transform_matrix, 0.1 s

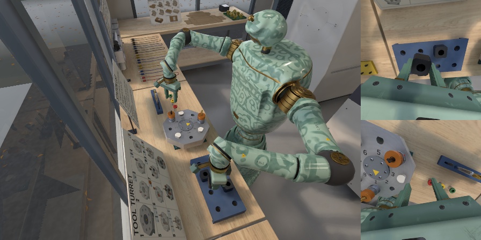R 513 -157 963, 1 1 -100, 58 -82 0, 52. L 478 375 954, 0 0 -100, -31 -95 0, 42. Base. Camera 674 628 1621, -18 -66 -73, -96 29 -3
right matrix: 0.817 0.577 0.012 0.513 0.577 -0.817 0.011 -0.157 0.016 -0.002 -1.000 0.963; gripper: 0.052
left matrix: 0.951 -0.308 0.004 0.478 -0.308 -0.951 0.002 0.375 0.003 -0.003 -1.000 0.954; gripper: 0.042
base: 0.000 0.000 0.000

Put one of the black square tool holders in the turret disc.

right matrix: 0.646 0.763 0.010 0.498 0.763 -0.646 0.004 -0.209 0.009 0.005 -1.000 0.935
left matrix: 0.844 -0.537 -0.002 0.477 -0.537 -0.844 0.003 0.317 -0.003 -0.002 -1.000 0.961; gripper: 0.031
